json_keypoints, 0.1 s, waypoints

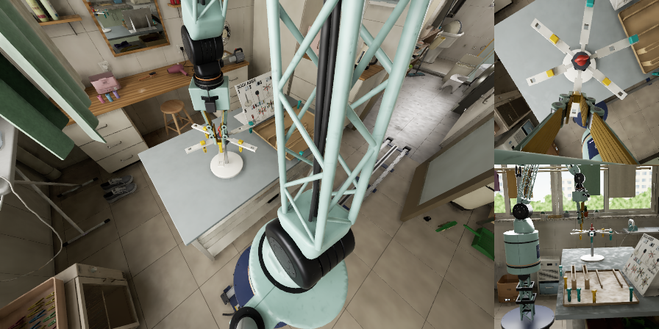R 516 -67 1158, 1 0 -100, -59 -81 -1, 19. Base. Camera 39 163 1643, 48 -38 -79, -62 -78 0
{"arm": {"points": [514.9, -67.0, 1278.4, 527.4, -51.2, 1158.5, 504.7, -82.4, 1158.2]}, "base": [0.0, 0.0, 0.000]}

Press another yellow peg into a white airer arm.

{"arm": {"points": [514.7, -66.9, 1279.2, 521.8, -58.6, 1159.2, 510.2, -74.9, 1159.1]}, "base": [0.0, -0.7, 0.000]}
